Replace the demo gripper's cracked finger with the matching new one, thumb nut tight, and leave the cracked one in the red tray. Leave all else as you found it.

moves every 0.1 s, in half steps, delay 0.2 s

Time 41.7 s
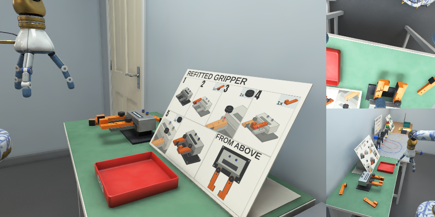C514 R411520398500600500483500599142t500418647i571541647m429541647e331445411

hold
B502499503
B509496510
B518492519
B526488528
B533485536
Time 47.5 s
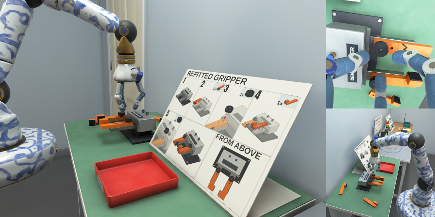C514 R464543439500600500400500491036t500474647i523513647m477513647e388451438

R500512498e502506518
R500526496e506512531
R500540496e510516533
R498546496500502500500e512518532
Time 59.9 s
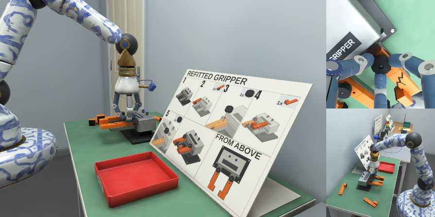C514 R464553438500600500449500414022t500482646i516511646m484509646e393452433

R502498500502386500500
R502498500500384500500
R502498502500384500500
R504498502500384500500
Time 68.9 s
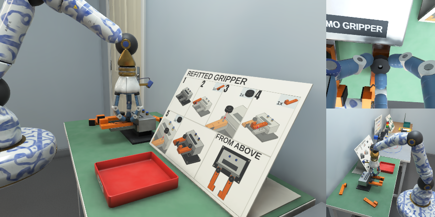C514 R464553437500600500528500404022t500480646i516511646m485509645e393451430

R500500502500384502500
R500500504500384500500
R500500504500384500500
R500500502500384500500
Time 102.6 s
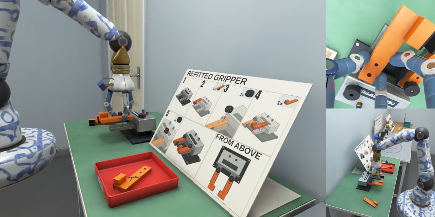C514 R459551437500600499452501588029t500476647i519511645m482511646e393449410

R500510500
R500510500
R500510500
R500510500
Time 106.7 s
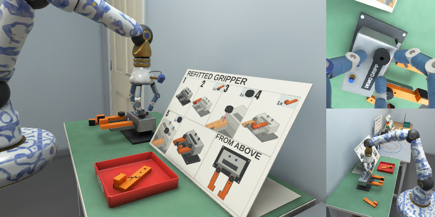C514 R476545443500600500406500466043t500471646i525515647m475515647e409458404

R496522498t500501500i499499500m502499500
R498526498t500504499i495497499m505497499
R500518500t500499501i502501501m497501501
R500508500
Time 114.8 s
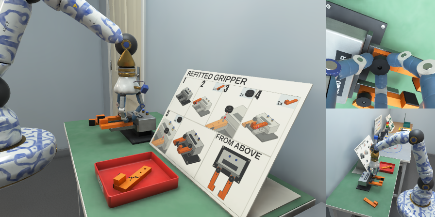C514 R464553438500600501402500478021t500480646i516508645m485509645e393451431

R500500500498518500500
hold
hold
hold
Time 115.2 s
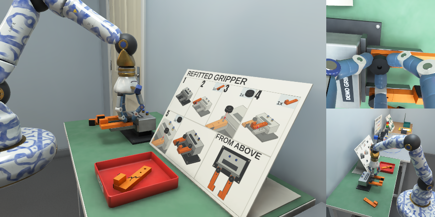C514 R464553438500600500400500498021t500480646i516508645m485509645e391454441

hold
hold
R500502500
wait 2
R500496502t500507497i493496496m506495497
R500490502500492500500t500501500i499499500m501499500e495500505
R498484500502450500500t500499500i501500500m499500500e494500503
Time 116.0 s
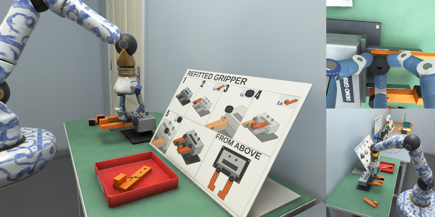C514 R464553438500600500400500497021t500480646i516509646m485509646e391454441

R498482500500406500500t500499500i501500500m499501500
R500486498500386500500t500499499i501500499m498501499
R500492498500382502500t500498499i502501499m497502499
R502498498500382502500t500497500i504503500m495503500
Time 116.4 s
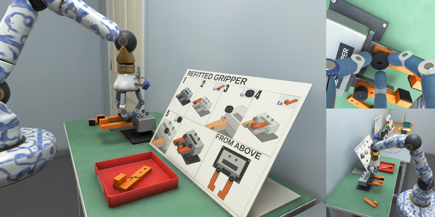C514 R464550438500600500418500442025t500478646i518509646m484509646e390452439

R502500498500384500500t500497501i504503501m495503501
R502498500502382500500i503502501
R500498500502382500500m497501501
R502500500500382500500m498501501
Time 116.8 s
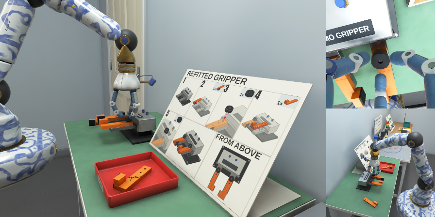C514 R464550437500600500494500400034t500474647i521512646m479512646e391451433

R502500500500382500500
R502500500500382500500i501501500
R500500500500382500500
R500500502500382502500
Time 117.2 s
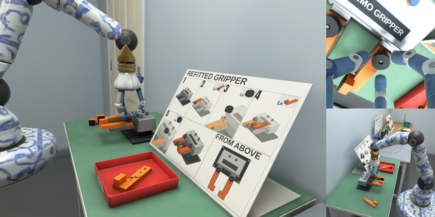C514 R464550437500600500574500433036t500474647i522513646m477513647e392450429

R502498502500382502500
R502500502500382500500
R498500502500382500500
R498500500500382502500
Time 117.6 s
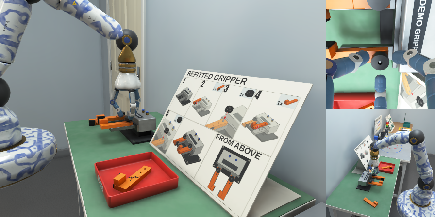C514 R464550438500600500599500516037t500474647i523513646m477513647e393450426

R500500500500382502500
R500500502500382500500
R498498502502382500500
R498498500500382500500
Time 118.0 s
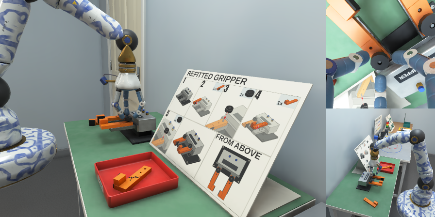C514 R464550438500600500549500587037t500474647i523513646m477513647e393450423

R498500500500382500500
R498500500500382500500
R498500498500382500500
R498500498500384500500
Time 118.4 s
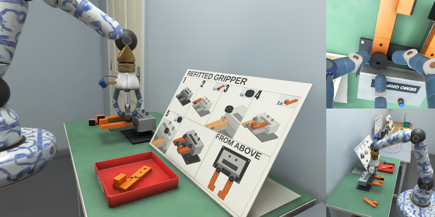C514 R464549438500600500462500593037t500474647i523513646m477513647e393450420

R498498500500382500500
R500498500500382500500
R500500498500388500500
R500502498500416500500
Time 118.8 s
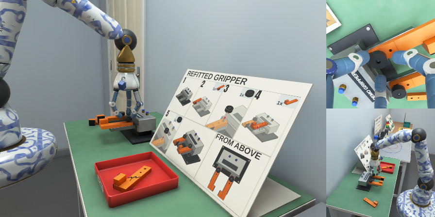C514 R463549438500600500404500529037t500474647i523513646m477513647e394450418

R498502498500446500500
R498504500500458500500e510504469
R500506500500462500500e521508438
R502504498500462500500e527516423
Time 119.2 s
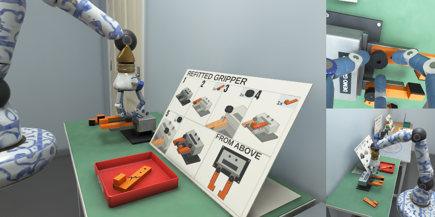C514 R463550438500600500402500479037t500474647i523513646m477513647e395450414

R500502500500464500500e527520421
R500506500502478500500e521518442
R502512502502492500500
R500510504e509508489
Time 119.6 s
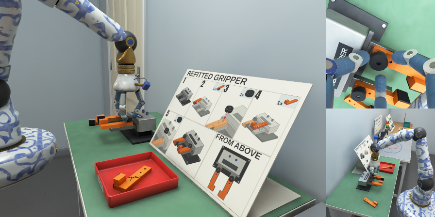C514 R464551437500600500410500457037t500474647i523513646m477513647e401453399

hold
Rt500498500
R500502500
Rt500502500i499499500m502499500
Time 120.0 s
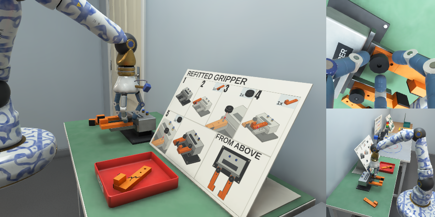C514 R463552437500600500410500456036t500475647i523513646m477513647e402454398

Rt500504500i496498500m505497500
Rt500504500
Rt500501500i496498500m505497500
Rt500499500i496497500m505497500
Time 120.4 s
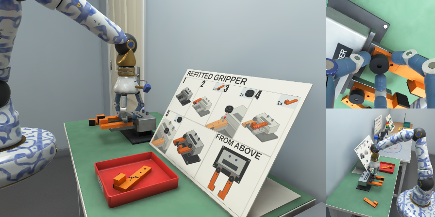C514 R464553437500600500410500456030t500477647i520512646m481511647e402455398

Ri496497500
Rt500502499i499499499m502499499
Rt500506498i495497497m505497497
R500498500500506500500m506497497
R500498500500544500500t500507498i493496497m507496497
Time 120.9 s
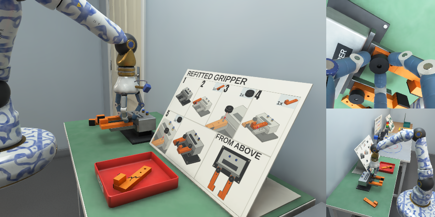C514 R463553437500600500410500456025t500476647i518510646m485509647e402455398

R502500500500590500500i492496496m508496496
R502498500500614500500t500508497i490495496m508495495
R500498500500618500500t500509496i489494495m510494494
R500498500498618500500t500510496i488493494m511493494
